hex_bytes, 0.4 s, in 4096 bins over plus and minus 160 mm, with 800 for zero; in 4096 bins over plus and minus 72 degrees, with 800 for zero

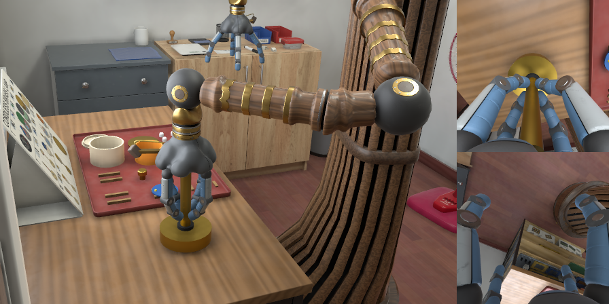R 48 521 2018, 0 100 0, 9 0 -100, 195, tips 0 -110 179, 109 0 179, 0 109 179, -109 0 179. L -71 602 986, 0 100 0, -77 0 63, 21, tips 0 19 180, 22 0 181, 0 -21 180, -19 0 180. Base. Camera 681, 2 42 91, 100 -4 0

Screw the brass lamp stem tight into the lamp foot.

80080080080080080000080080080080080080080080080080080080080B7FC8087FB80CC06FBF80073678E6DE80575F80690F767905805764800800800
